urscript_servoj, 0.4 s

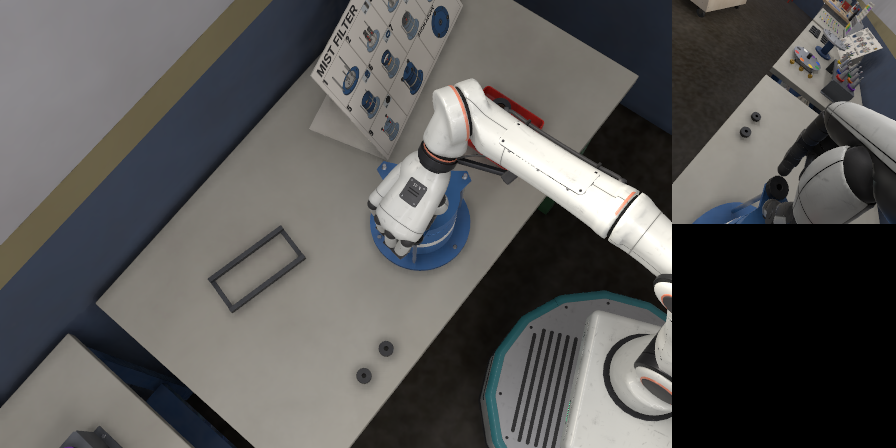R joints 24 10 86 5 103 -127, 563 -84 1053, 1 -1 -100, 39 92 -1, 19, tips 21 38 176, 22 95 178, 9 61 105, -14 57 94, -30 56 85. Torso joints 390. Camera 474 298 2308, 18 -27 -95, -95 -29 -9
servoj([0.4266, 0.1781, 1.5028, 0.0822, 1.7972, -2.2213])
rq_move(220)
set_thumb([0.021, 0.038, 0.176])
set_index([0.022, 0.095, 0.178])
set_middle([0.009, 0.061, 0.105])
set_ring([-0.014, 0.057, 0.094])
set_little([-0.030, 0.056, 0.085])
set_torso([0.390])

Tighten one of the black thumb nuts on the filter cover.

rq_move(235)
set_thumb([0.021, 0.044, 0.176])
set_index([0.022, 0.087, 0.178])
set_middle([0.008, 0.062, 0.105])
set_little([-0.030, 0.056, 0.084])
